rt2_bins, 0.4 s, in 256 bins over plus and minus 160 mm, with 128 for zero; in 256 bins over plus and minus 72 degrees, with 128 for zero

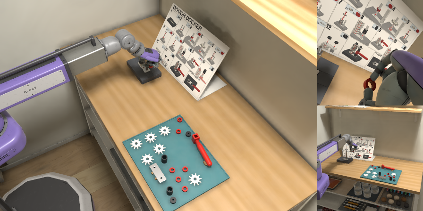R 751 -176 155, 0 -1 -100, 89 -46 0, 1, tips 18 31 104, 18 63 105, 7 32 73, -8 29 66, -17 31 58. Base. Camera 29 -940 1172, 45 44 -78, 70 -71 0

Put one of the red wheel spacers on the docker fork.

0 154 176 137 128 128 140 254 128 128 128 128 128 128 128 128 128 128 128 128 128 128 128 128 128 128
